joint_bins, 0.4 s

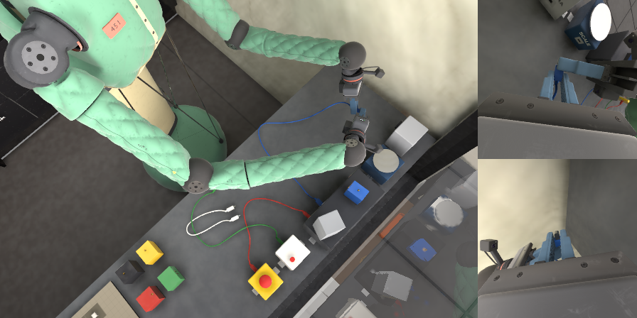R joints 44 6 -46 63 93 -63 17, 872 194 137, -8 90 -43, 4 -42 -91, 13. L joints 21 10 -6 98 31 -91 22, 843 200 139, 37 -36 -85, 8 -90 42, 15. Torso joints 900. Base. Camera 825 -440 1336, -22 24 -95, 89 44 -9

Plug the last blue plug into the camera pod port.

128 128 128 128 128 127 128 83 128 128 128 128 128 128 128 0 128 128 128 128
